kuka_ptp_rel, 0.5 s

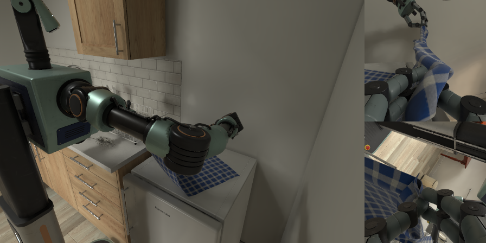R joints -10 82 96 136 -105 -134, 305 -379 268, -44 74 -51, -57 21 79, 0, tips 0 -6 146, 12 4 148, -12 2 146. L joints 19 -6 88 85 -112 19, 428 -19 240, -37 -92 -10, -93 37 5, 0, tips 0 1 145, 12 -5 148, -12 -5 147. Torso joints 792. Camera -232 -759 683, 76 50 -41, 56 -83 2

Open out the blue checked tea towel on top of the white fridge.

R: PTP_REL {A1 -2.73, A2 -1.18, A3 -8.30, A4 10.03, A5 -1.55, A6 -4.47}
L: PTP_REL {A1 3.63, A2 -1.65, A3 -4.78, A4 0.72, A5 0.08, A6 -0.76}
L: GRIP(0.1)
